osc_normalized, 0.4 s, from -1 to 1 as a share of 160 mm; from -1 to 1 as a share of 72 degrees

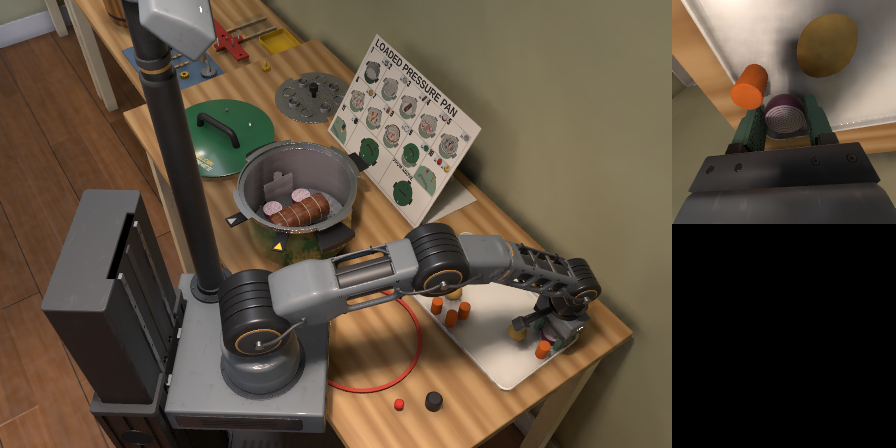R 651 145 27, 0 0 -100, -54 84 0, 48. Base. Camera 219 -582 1254, -2 64 -77, 100 3 0

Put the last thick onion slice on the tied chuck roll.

[0.000, 0.001, 0.066, 0.000, 0.000, 0.000, 0.08, 0.000, 0.000, 0.000]
